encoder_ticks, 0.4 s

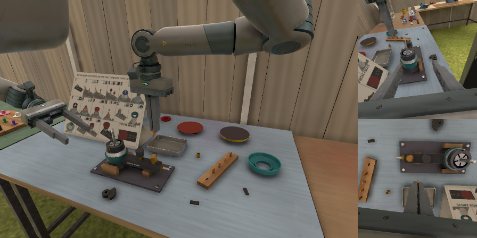R joints 64 29 -100 129 -122 88 -72, 375 -85 146, 0 -1 -100, 10 99 -1, 2. L joints 9 67 -66 118 131 -28 71, 271 158 130, 0 -92 -40, -100 0 1, 78. Torso joints 940. Base. Camera -105 -379 431, 83 36 -42, 39 -92 -2
2771,2378,913,3512,657,3049,1231,2,2146,2814,1297,3394,3542,1731,2852,78,940,0,0,2048

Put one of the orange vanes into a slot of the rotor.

2764,2222,919,3432,671,3073,1245,3,2146,2814,1297,3394,3542,1732,2852,78,940,0,0,2048
